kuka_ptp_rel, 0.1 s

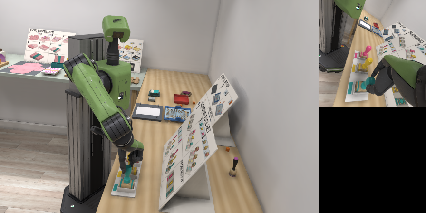R joints -43 138 69 79 58, 494 -387 101, 2 -4 -100, -9 99 -4, 14, tips 16 26 124, 15 66 126, 7 44 72, -10 41 64. Torso joints 514. Base. Camera 990 -1017 675, -49 78 -39, 82 56 10

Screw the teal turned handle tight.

PTP_REL {A1 0.05, A2 0.00, A3 0.07, A4 -0.03, A5 0.03}
GRIP(20.4)
SET_thumb({thumb_x -2.8, thumb_y -0.1, thumb_z -0.5})
SET_index({index_x 2.9, index_y 0.2, index_z -0.5})
